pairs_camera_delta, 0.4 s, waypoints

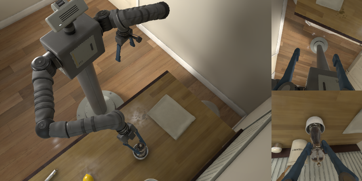R 24 312 1177, 51 68 52, 59 -72 37, 37. L -61 -229 1276, 1 47 88, -61 70 -37, 124. Camera 1315, -1 -47 -88

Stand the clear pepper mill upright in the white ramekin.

R: position x=-1 y=+3 z=+8 rotation rx=-0.2 ry=+0.1 rz=-0.1 grip=+44 | L: position x=+0 y=+0 z=+0
